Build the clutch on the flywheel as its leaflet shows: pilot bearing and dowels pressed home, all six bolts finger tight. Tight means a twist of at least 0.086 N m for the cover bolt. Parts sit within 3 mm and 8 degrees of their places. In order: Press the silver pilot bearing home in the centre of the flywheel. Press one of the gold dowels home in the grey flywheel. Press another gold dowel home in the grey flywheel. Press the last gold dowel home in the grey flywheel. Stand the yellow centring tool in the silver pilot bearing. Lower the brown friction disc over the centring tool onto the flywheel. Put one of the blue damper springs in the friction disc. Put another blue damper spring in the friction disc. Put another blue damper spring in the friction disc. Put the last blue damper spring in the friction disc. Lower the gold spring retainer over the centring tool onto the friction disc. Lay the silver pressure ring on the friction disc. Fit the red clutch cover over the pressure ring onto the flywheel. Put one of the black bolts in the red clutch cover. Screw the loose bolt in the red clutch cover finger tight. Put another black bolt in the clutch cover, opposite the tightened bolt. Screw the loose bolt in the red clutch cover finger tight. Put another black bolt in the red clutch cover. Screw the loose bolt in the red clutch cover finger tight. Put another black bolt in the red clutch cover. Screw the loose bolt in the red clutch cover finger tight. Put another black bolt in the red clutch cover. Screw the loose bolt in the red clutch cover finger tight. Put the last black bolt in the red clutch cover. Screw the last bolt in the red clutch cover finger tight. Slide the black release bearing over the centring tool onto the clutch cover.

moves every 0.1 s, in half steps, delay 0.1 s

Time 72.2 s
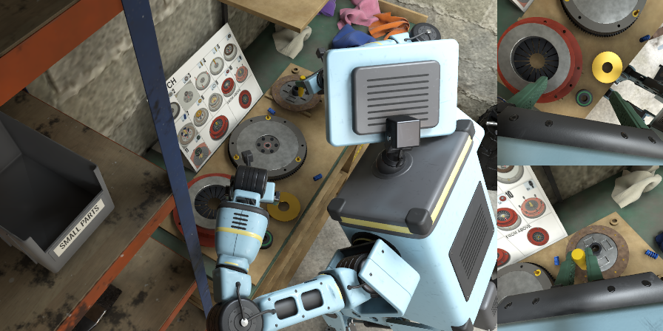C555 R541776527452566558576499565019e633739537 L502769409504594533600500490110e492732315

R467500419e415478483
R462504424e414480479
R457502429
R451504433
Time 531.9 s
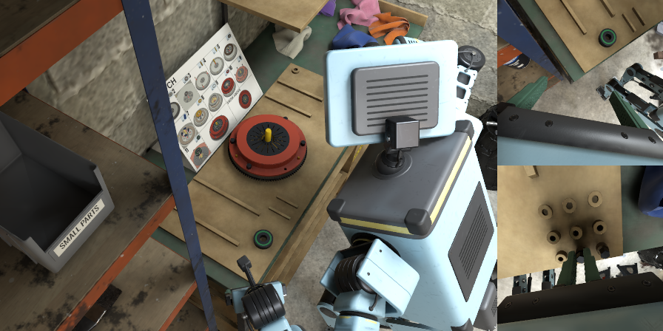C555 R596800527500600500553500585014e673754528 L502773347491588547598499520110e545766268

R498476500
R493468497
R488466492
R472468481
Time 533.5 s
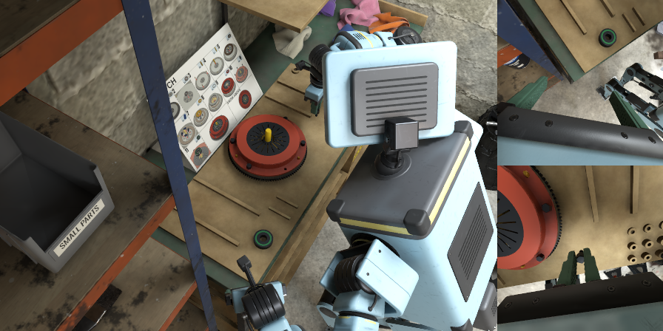C555 R551781501500600500553500585014e621742536 L502773347491588547598499520110e545766268

R413498467e414486471
R408502479
R402500492
R402502498
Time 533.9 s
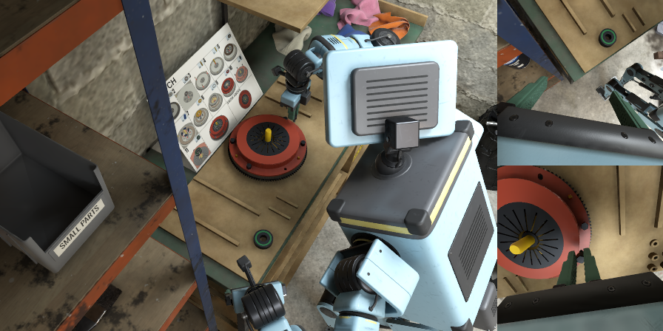C555 R532781495500600500553500585014e602740531 L502773347491588547598499520110e545766268

R404500500
R407500505
R411500515
R425500532
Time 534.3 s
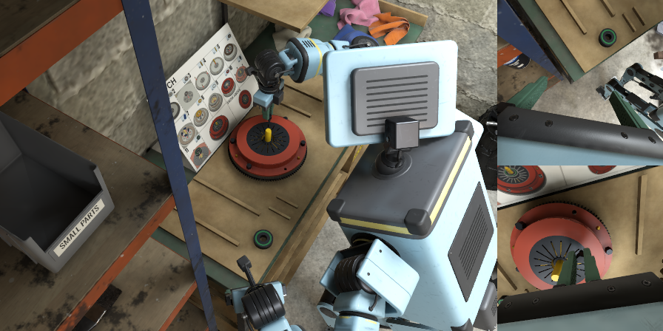C555 R511781496500600500553500585014e585740521 L502773347491588546598499520110e545766268

R440502545
R460508545
R474516534
R488524519
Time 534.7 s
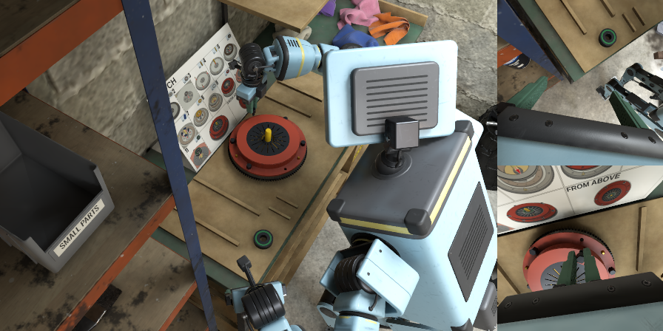C555 R500782504500600500553500585014e576740514 L502773347491588547598499520110e545766268

R495528507
R502528502
R502524502
R502514502
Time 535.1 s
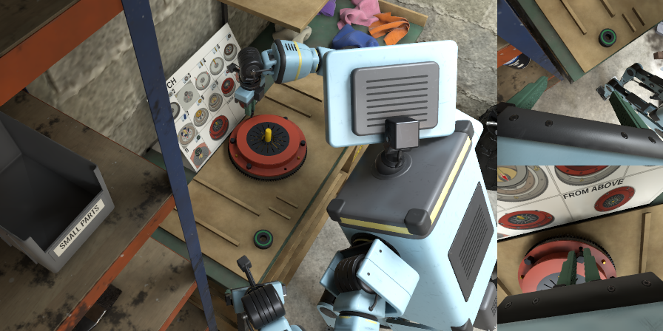C555 R499788505500600500553500585014e575743514 L502773347491588547598499520110e545766268

hold
hold
R498502500
R498504500
R498504498
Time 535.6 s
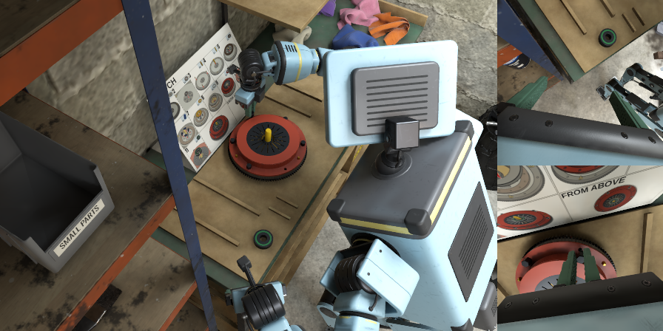C555 R499789505499600500553500585014e576744514 L502773347491588547598499520110e545766268

R500504498
R500504500
R500506502
R498506502
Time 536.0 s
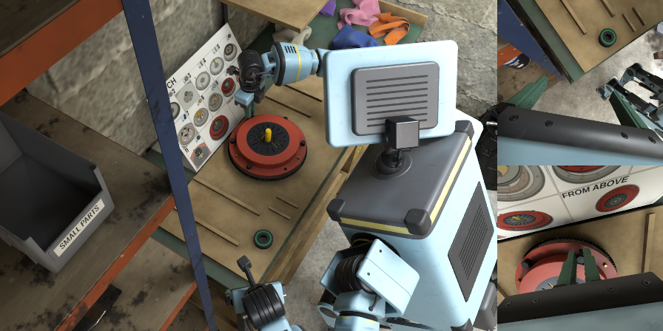C555 R499790505500600500553500585014e575745514 L502773347491588547598499520110e545766268

R498506500
R498506500
R498506500
R500506502
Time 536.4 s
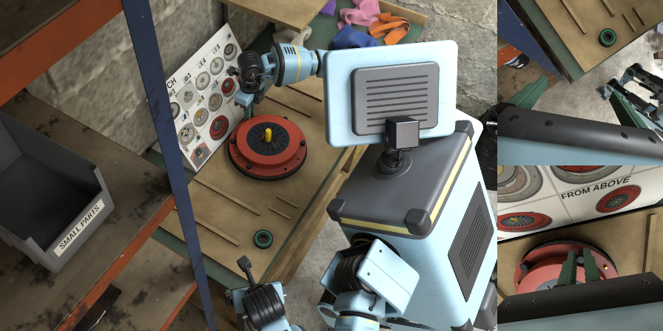C555 R499791505500600500553500585014e575745514 L502773347491588547598499520110e545766268

R500504502
hold
R500502500
hold
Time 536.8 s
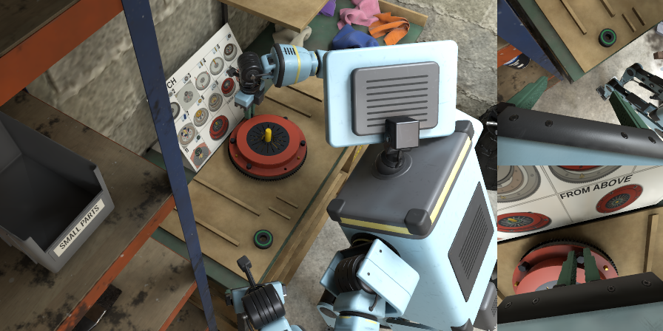C555 R499792505500600500553500585014e575746514 L502773347491588547598499520110e545766268

hold
R500502500
R500504500
R500506500
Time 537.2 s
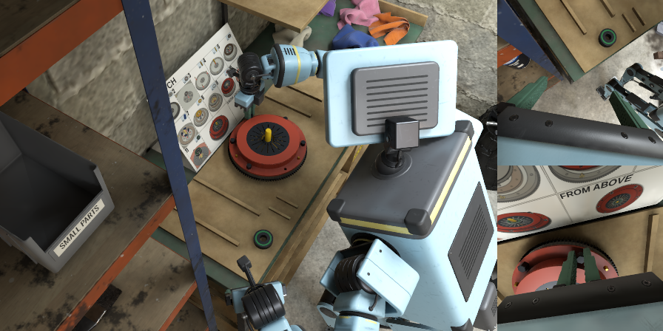C555 R499792505499600500553500585014e575746514 L502773347491588547598499520110e545766268

R500506500
hold
R500504500
R500504500
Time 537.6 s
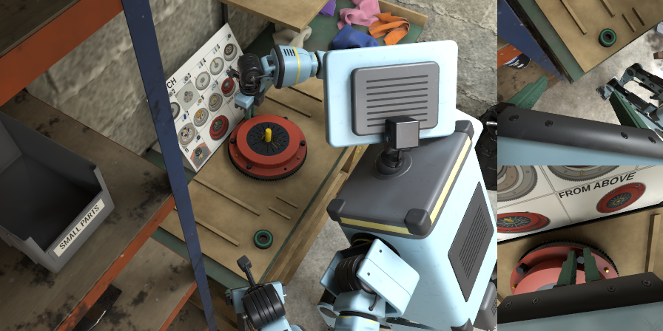C555 R499794505500600500553500585014e575747514 L502773347491588547598499520110e545766268

R500504500500502500500
R500504500500508500500e500494500
R500504500500516500500
R500504500500520500500
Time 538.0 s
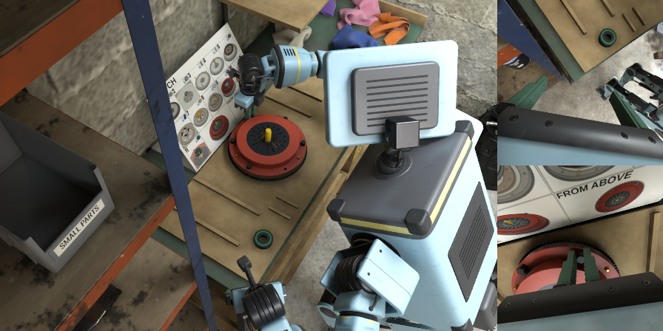C555 R499794505500600500556500583014e575746514 L502773347491588547598499520110e545766268

R500504500500522500500
R500504500500524500500
R502504500500528500500
R502504500500532500500
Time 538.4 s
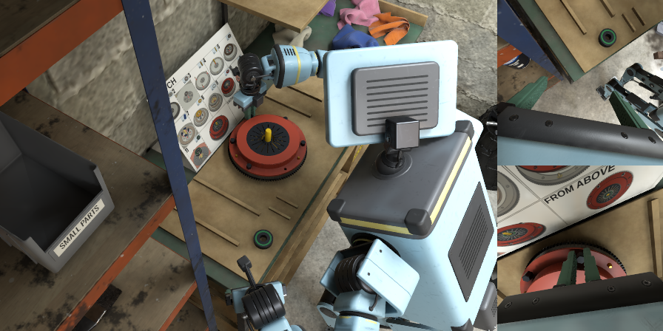C555 R499794506500600500569500572014e576746514 L502773347491588547598499520110e545766268

R502504502500534500500
R502504500500536500500
R502504500500536500500
R502504500500536500500
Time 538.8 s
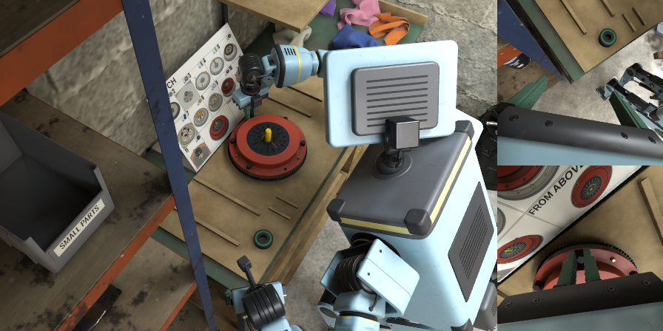C555 R499794506500600500585500553014e576746515 L502773347491588547598499520110e545766268

R502504502500538500500
R502504502500538500500
R502504500500536500500
R502504500500532500500
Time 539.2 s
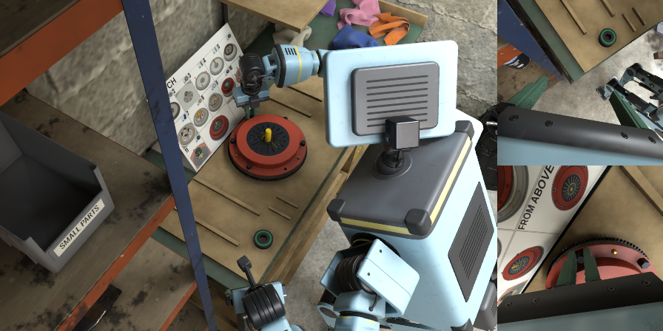C555 R500794506500600500596500528014e576745515 L502773347491588547598499520110e545766268

R502504500500528500500
R502504500500526500500
R502504500500524500500
R502504500500522500500
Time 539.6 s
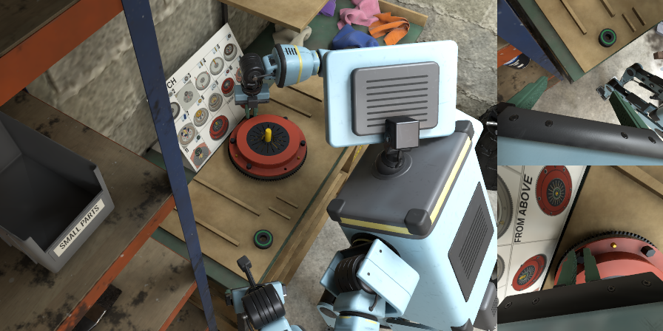C555 R500794506500600500600500508014e577745515 L502773347491588547598499520110e545766268

R502504500500520500500
R500504500500512500500
hold
hold
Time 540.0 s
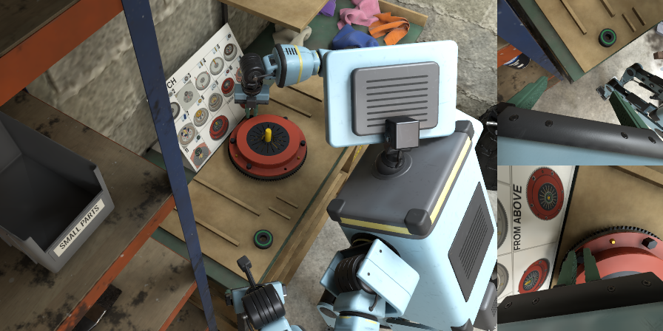C555 R500794506500600500600500497014e577745516 L502773347491588547598499520110e545766268

R500504500500500500515
R500504500500500500507
hold
hold
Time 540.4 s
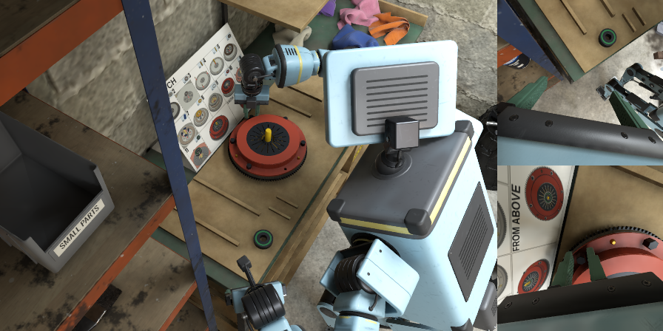C555 R500794506500600500600500497021e577746516 L502773347491588547598499520110e545766268

R500500498500484500500
R498500498500458500500
R496500499500436500500
R496500499500428500500
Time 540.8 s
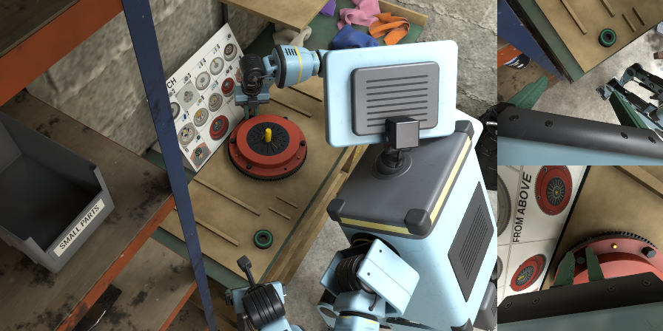C555 R500794506500600500598500517021e577746516 L502773347491588547598499520110e545766268

R496500499500426500500
R496500499500424500500
R495500497500428500500
R497500496500432500500
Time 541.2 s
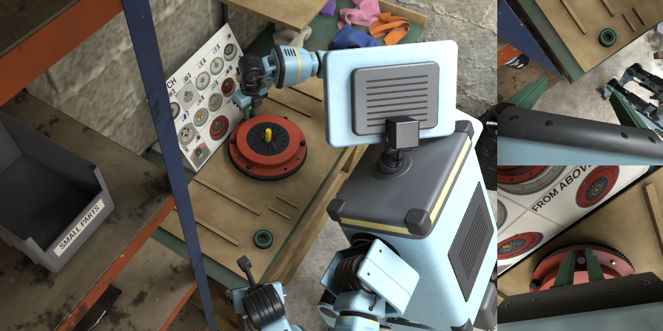C555 R499794506500600500575500566021e576746515 L502773347491588547598499520110e545766268

R498500498500450500500
R500502500500476500500
hold
hold
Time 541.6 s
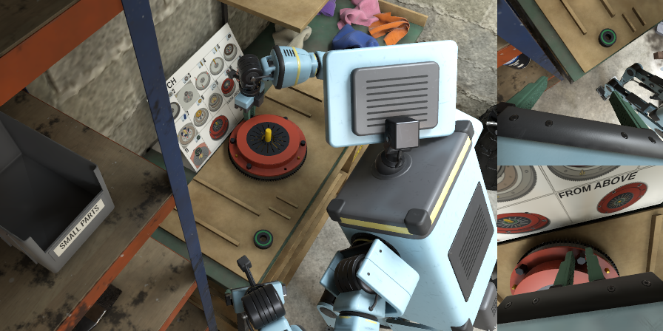C555 R499794505499600500553500585021e575747514 L502773347491588547598499520110e545766268

R500500500500500500479
hold
hold
hold
R500500500500506500500e498492498
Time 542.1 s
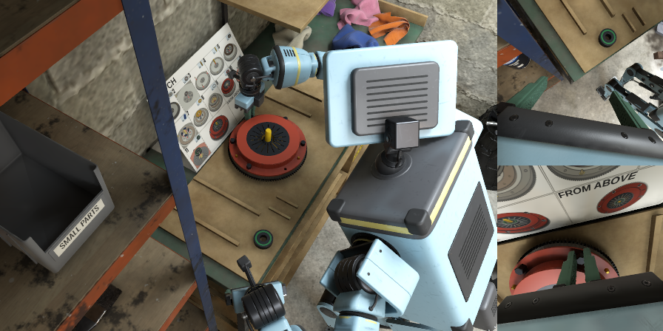C555 R499794505499600500552500585014e575747514 L502773347491588547598499520110e545766268

R500500502500530500500
R502500502500556500500
R504500501500570500500
R504500501500574500500
